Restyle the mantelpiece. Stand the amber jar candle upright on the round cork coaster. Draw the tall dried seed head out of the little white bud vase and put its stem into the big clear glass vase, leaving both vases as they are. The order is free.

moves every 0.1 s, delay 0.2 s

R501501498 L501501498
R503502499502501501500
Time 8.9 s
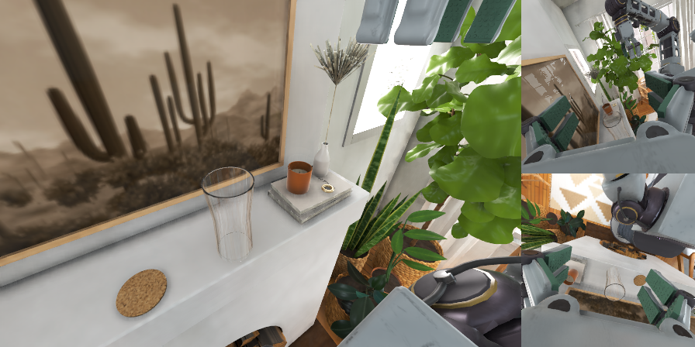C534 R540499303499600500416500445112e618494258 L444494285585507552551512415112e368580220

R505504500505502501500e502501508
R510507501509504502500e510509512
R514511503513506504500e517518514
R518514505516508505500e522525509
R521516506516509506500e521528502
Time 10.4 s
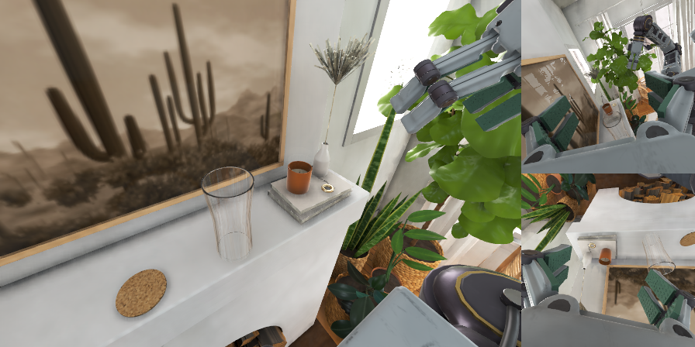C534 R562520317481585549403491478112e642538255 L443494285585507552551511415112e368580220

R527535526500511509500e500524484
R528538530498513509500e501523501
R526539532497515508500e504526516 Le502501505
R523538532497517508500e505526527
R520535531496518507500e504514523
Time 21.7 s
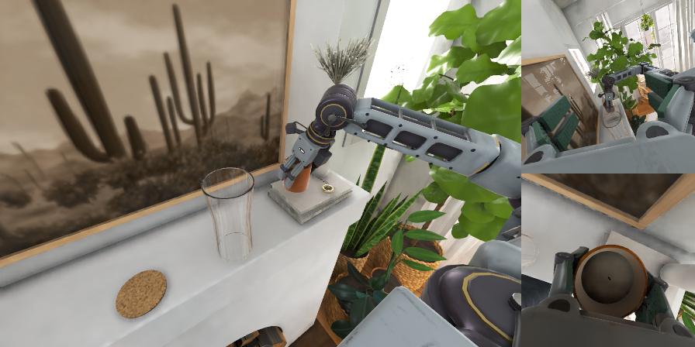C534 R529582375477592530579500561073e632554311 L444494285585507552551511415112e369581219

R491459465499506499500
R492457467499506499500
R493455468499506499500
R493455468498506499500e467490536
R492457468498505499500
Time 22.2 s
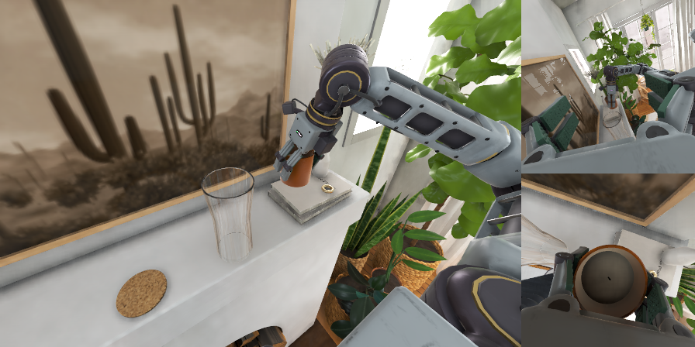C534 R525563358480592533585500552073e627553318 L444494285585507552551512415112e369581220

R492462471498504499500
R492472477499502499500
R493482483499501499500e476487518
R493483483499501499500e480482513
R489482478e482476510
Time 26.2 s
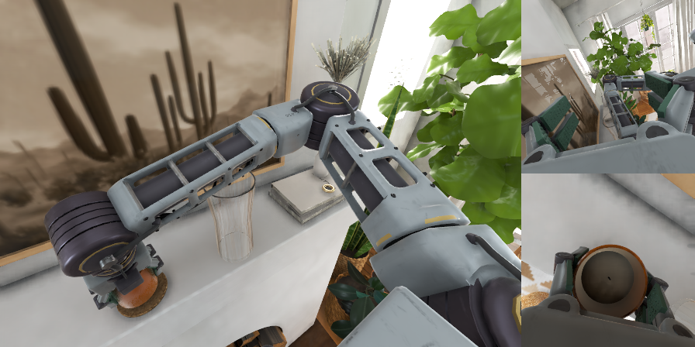C534 R438602307473593526568500573073e537532346 L444494285585507552551511415112e369580220

R501502499
hold
hold
R501503499500500500534
hold
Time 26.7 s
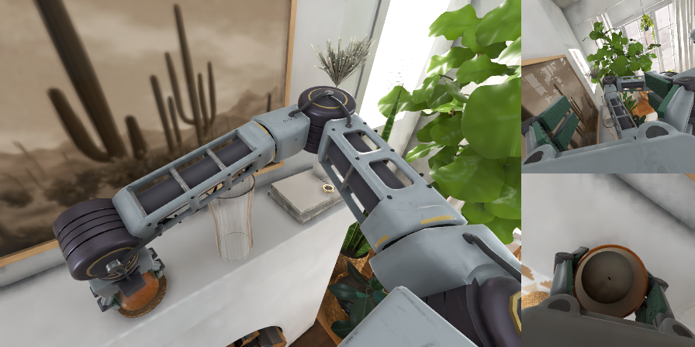C534 R437605307472593525568500573073e536534346 L444494285585507552551512415112e369580220

hold
hold
hold
hold
R502499499501500500505
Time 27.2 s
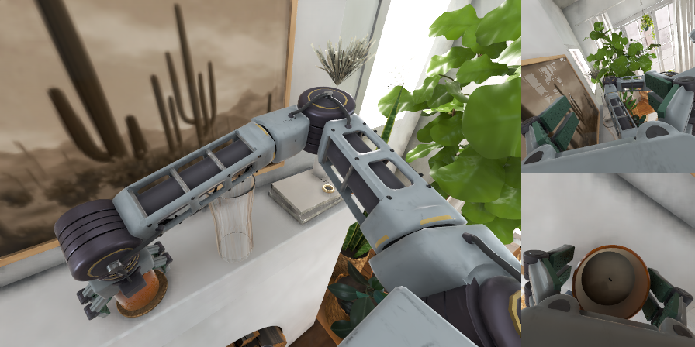C534 R437605307472593525568500573107e536534346 L444494285585507552551511415112e369580220

R504491497
R507482494
R511469491
R514460490500500501500
R517452491502499502500e518481497
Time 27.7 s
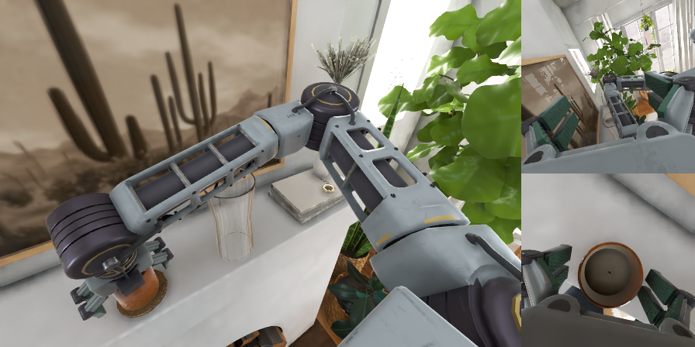C534 R439600306472593526568500574112e537532346 L444494285585507552551511415112e369580220

R519449495504497503500e523480496
R520449501506495505500e530484497
R521449508508494507500e538488498
R523450513509493508500
R525452517509493509500
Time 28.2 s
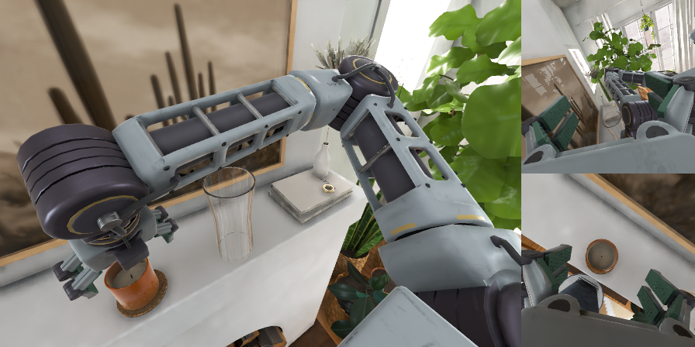C534 R448574304465589530564499577112e549521344 L444494285585507552551512415112e369580220

R527455521509492509500
R528457524510492510500
R529461527509493510500
R531466529508494509500
R533471531508495508500e552534492
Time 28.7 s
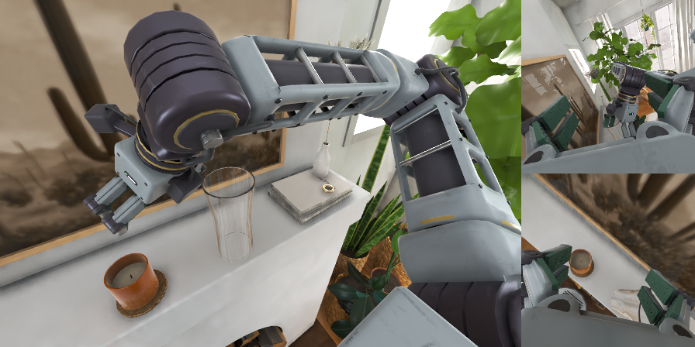C534 R461549315445575538553495585112e576521342 L444494285585507552551512415112e369580220

R534476532507496508500e547538490
R535482532506498507500
R536485532506499506500
R537489531505499505500
R538492530505499505500
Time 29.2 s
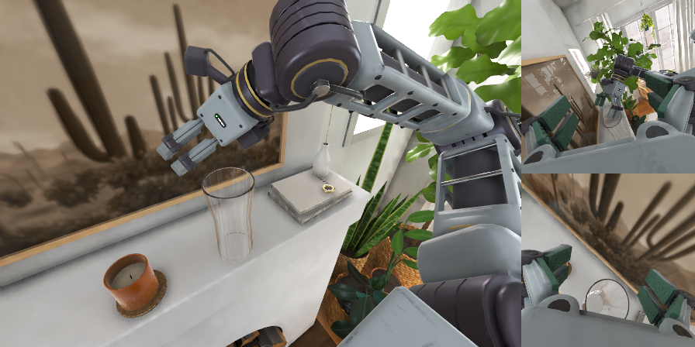C534 R479536333433560542547491588112e605538335 L444494285585507552551512415112e369581220

R540494529505500505500
R541497527504500504500
R541498525504500504500
R542500523505501505500
R544501521505502505493
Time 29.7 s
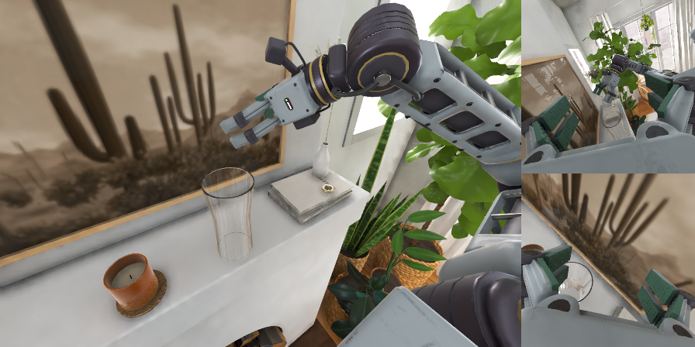C534 R499532349427551546547487587112e628552316 L444494285585507552551512415112e369581220

R546503519505503505500
R547504517505503505486
R548506516506504506500
R548505515506505507500e507520460
R549506514507506507492e503522462
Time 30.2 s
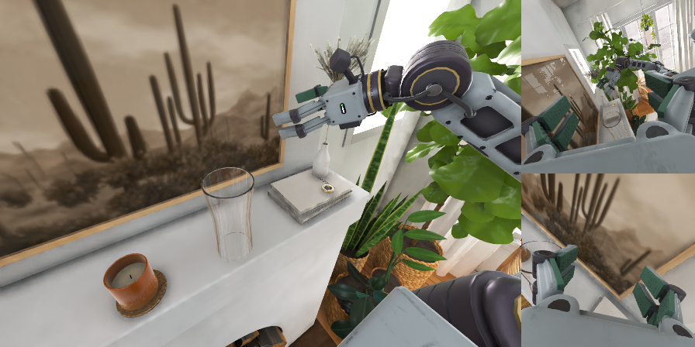C534 R521533360425540553551484584099e642563288 L444494285585507552551512415112e368581220

R552507514508507508500e499525462
R553507515510509510491e495526463
R553507516511510511500e492526468
R546506518510509510491e493520480
R536505521509508508500e496512494
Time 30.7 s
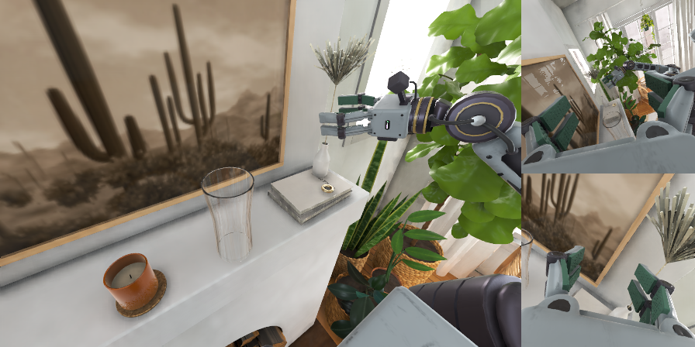C534 R550537370429518568565481573082e642580261 L444494285585507552551512415112e368580220

R523504522507507506492e500503506
R511503518505505504500e504494512
R503502511503503502500
R501501504
R501500499
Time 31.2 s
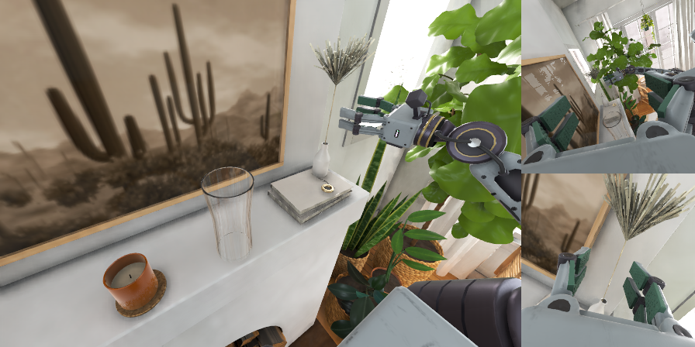C534 R564539380436500577575480563068e638589254 L443494285585507552551511415112e368580220

hold
hold
hold
R500500506
R498500514501501501490
R493500525
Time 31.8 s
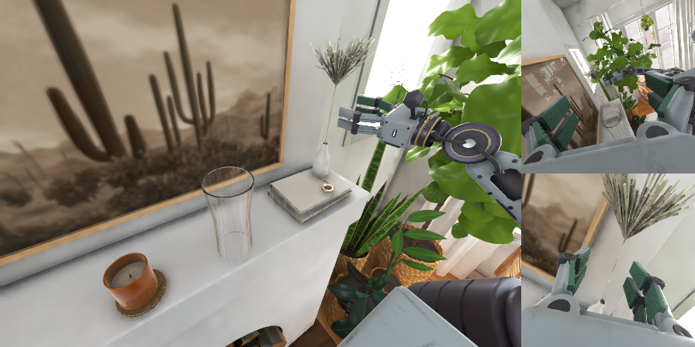C534 R564539381437499577576480562068e639588254 L444494285585507552551512415112e368580220

R490500531501501501481e509473541
R487500529e507473541
R487499523501501500489e505474536
R489500516e504478529
R492500510e501484526
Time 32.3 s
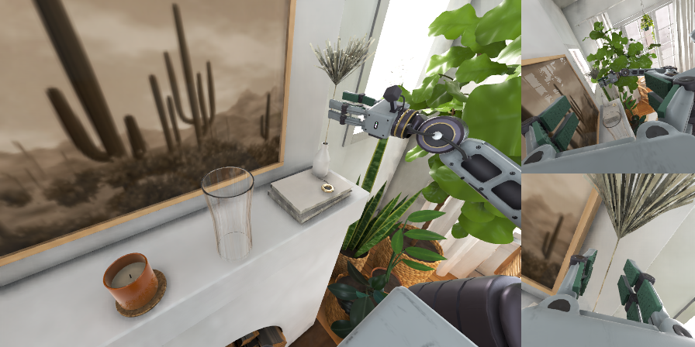C534 R560538393437498578577480561048e642580267 L443494285585507552551511415112e368580220

Re501489517
R500500500
hold
R502500498500500501461
hold
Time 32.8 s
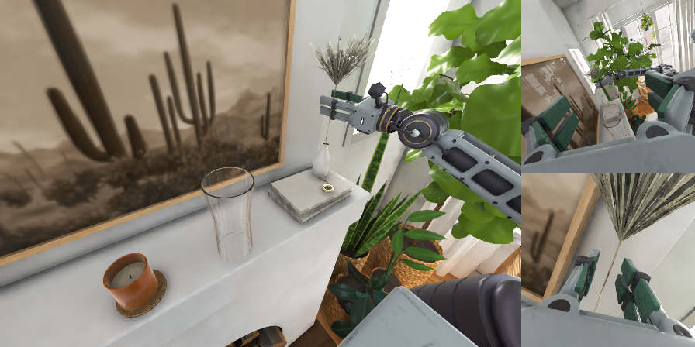C534 R555538400438497578577479560038e643575273 L444494285585507552551512415112e368580220

R501500498500500500500
hold
hold
hold
R502500498
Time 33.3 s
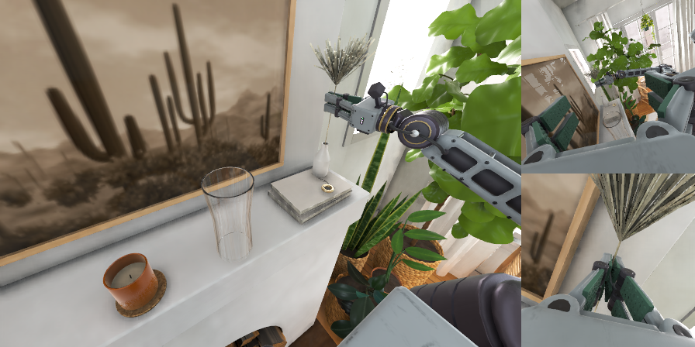C534 R555538400438497578577480560002e643575273 L444494285585507552551512415112e368580220

R502493499499500500500
R503485501498500501500
R503475502496499501500
R502469501496499501500e498489528
R502464500496500501500e497488530
R502463500497500501500e496487531
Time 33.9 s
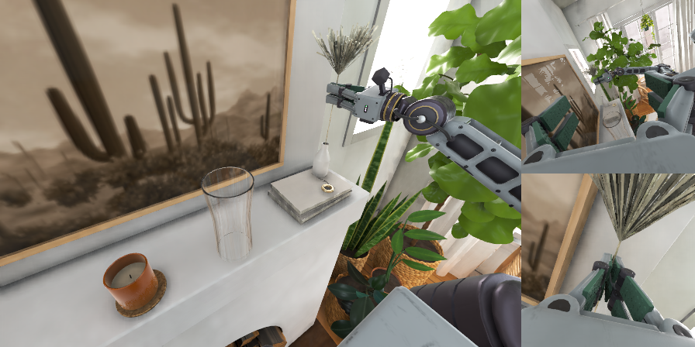C534 R556530401437500578577483562002e643574276 L444494285585507552551512415112e368580220

R501462499497499501500
R500463498498499501500
R500464497499500501500
R500468497499500501500
R500475497
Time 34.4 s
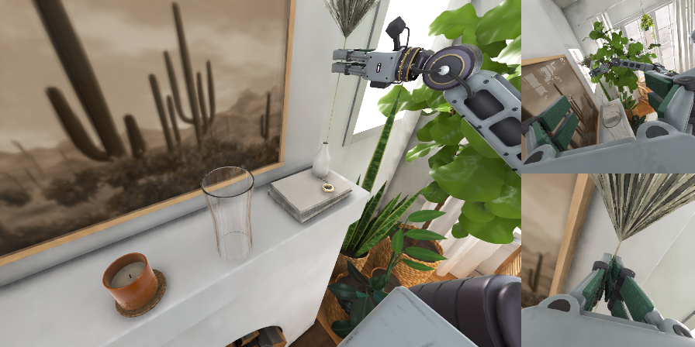C534 R556510402436503577576488564002e641569287 L444494285585507552551511415112e368580220

R500483497500499500500
R501491497
hold
hold
hold
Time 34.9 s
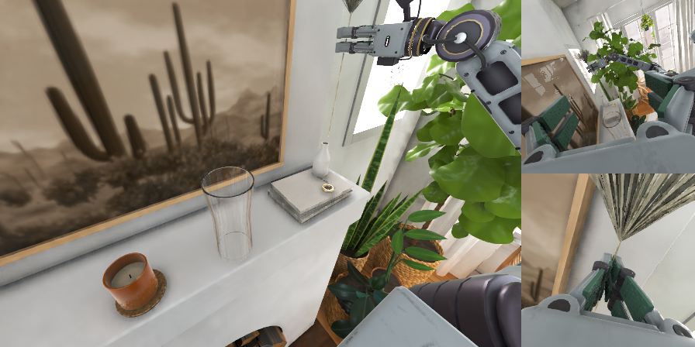C534 R556500401436504576576490564002e640565293 L444494285585507552551512415112e368580220

R498491496
R493482492500498499500
R482476481499495498500
R472477471498492498500
R464481463498490498500
R460486460498488498500
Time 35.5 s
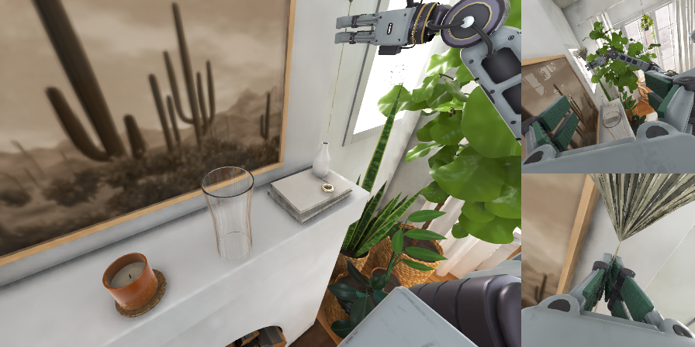C534 R552494398433505574573489567002e638562297 L444494285585507552551512415112e368580220

R458489459498487498500
R458491459498487497500
R457492459498488497500
R458492461498488498500
R457492461498488498500
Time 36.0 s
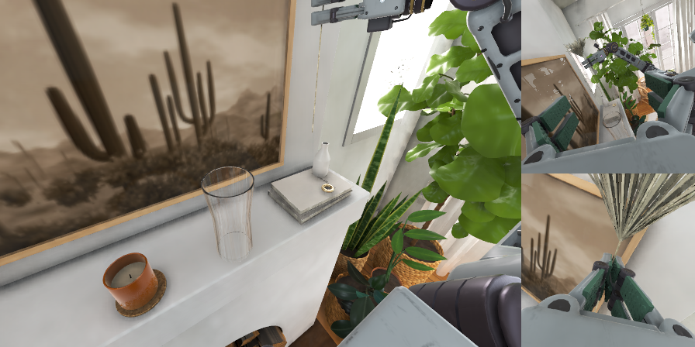C534 R531487379420511558557489581002e635557306 L444494285585507552551512415112e368580220

R457493462498488498500
R456492462498488499500e477480528
R457493462498488499500e476477526
R456495461498488498500e475476525
R456498462498489498500
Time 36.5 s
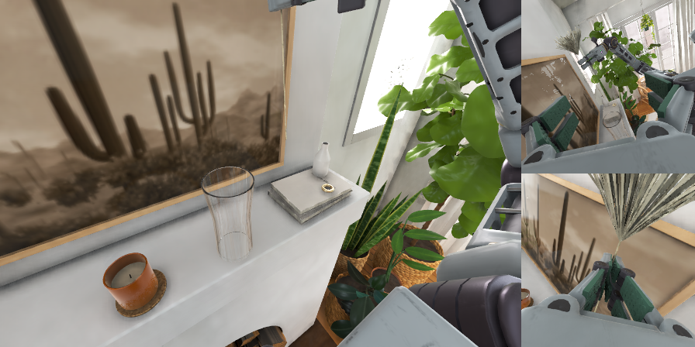C534 R508482359410516540539491592002e627549318 L444494285585507552551511415112e368580220

R456504463498488499500
R458512465498488499500
R466527472498489498500
R476541480499491498500
R486552487500493497500
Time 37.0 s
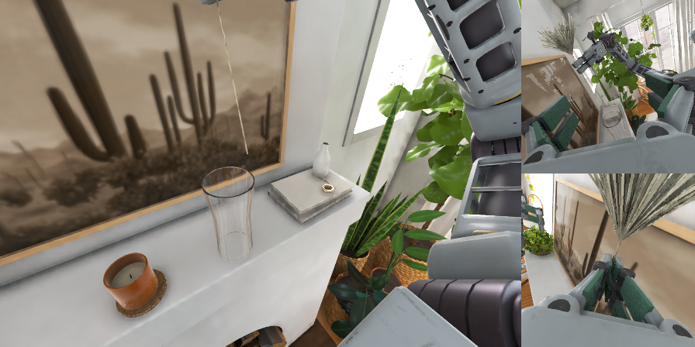C534 R485483340404520519518494598002e616540327 L444494285585507552551512415112e369580220

R494555493500495496500
R497557496500496496500
R497557497500496495500
R496557497501496494500
R495557497501496493500
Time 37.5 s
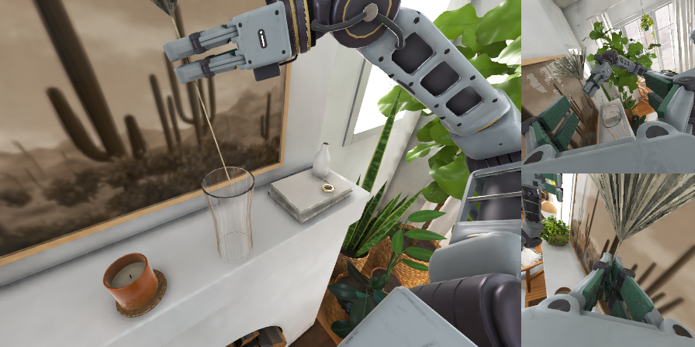C534 R477506335404525508507494600002e619546325 L444494285585507552551512415112e369580220

R495554497501497493500
R496551496500497494500
R497542497500497495500
R498532497501498495500
R499523497501499496500
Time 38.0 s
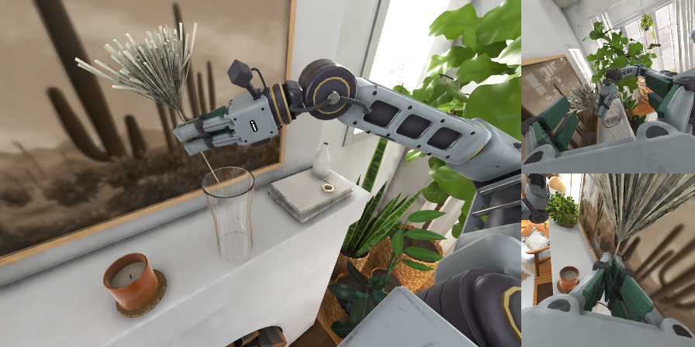C534 R474535334406535503500492600002e623552322 L444494285585507552551512415112e369580220

R499517497
R500510498500499499500
hold
hold
hold
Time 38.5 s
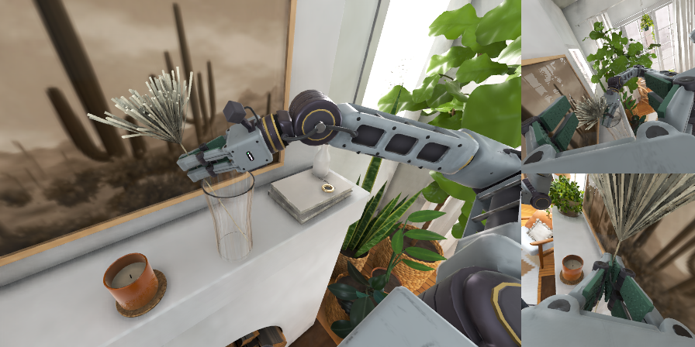C534 R472550333409541500496492600002e623553322 L444494285585507552551512415112e369580220

R501500499500500500528
hold
hold
R500500498
R502499498500500500511
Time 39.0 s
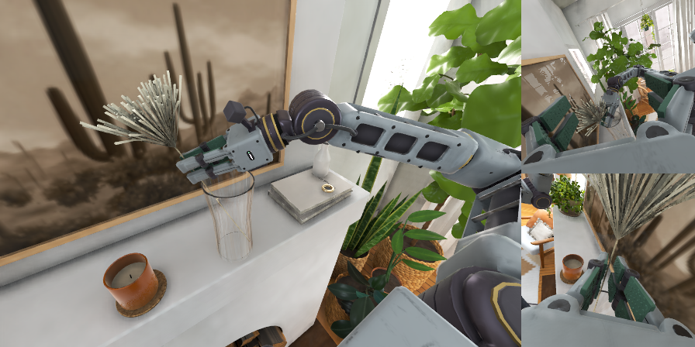C534 R472550334409541500496492600013e623553322 L444494285585507552551512415112e369580220

R508497498
R517493498500500500520
R529488498
R538483499500500500534
R544480499500499500500e517508475 Le502500504
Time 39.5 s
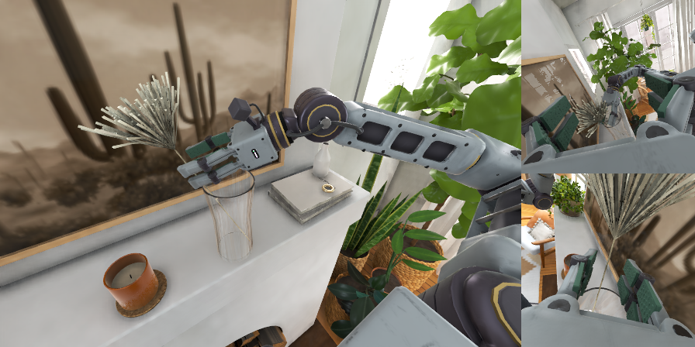C534 R476548333409541500496492600053e626553319 L444494285585507552551511415112e369580220

R545480498500498500540
R543481499499498500527
R536485499499498500500
R523490499
R515494499
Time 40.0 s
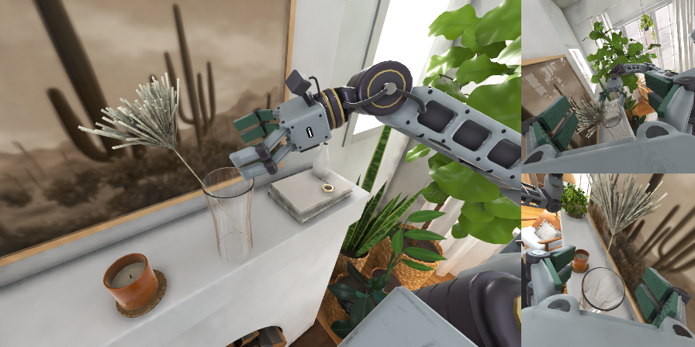C534 R497539333409541499495492600111e637559302 L444494285585507552551512415112e369581220

R508497499
hold
hold
hold
hold
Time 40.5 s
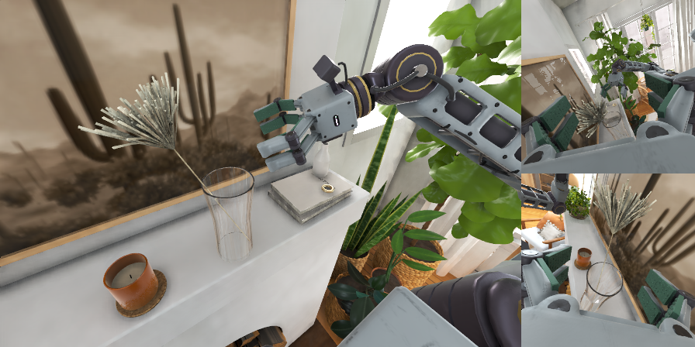C534 R504535334409541497494493600112e639561297 L444494285585507552551511415112e369580220

hold
hold
hold
hold
hold
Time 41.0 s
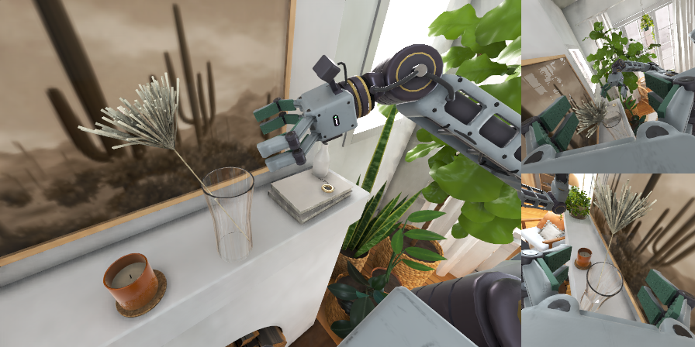C534 R504535334409541497494493600112e639561297 L444494285585507552551512415112e369580220

hold
hold
hold
hold
hold
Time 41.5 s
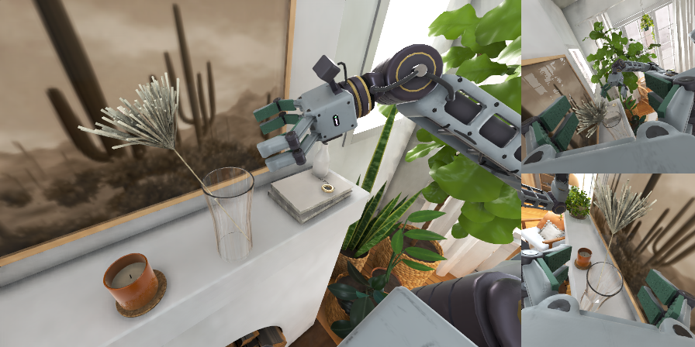C534 R504535334409541497494493600112e639561297 L444494285585507552551512415112e369580220

done
